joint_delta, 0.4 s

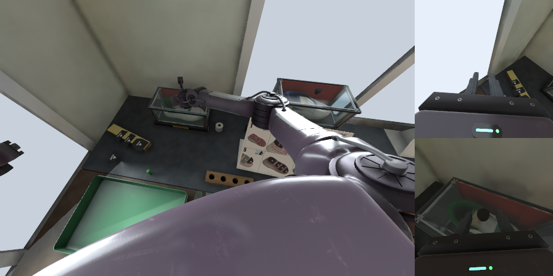R joints 62 18 -82 55 -17 -37 -87, 764 -105 1033, 77 0 -64, 0 -100 0, 55. L joints -2 32 35 119 -64 -56 -106, 524 474 1224, 77 28 -58, 34 -94 0, 24. Torso joints 930. Base. Camera 121 -22 1626, 49 -19 -85, -35 -94 0

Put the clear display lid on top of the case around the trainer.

R506572532648438426534505 L500500501501499500501500 B500500500
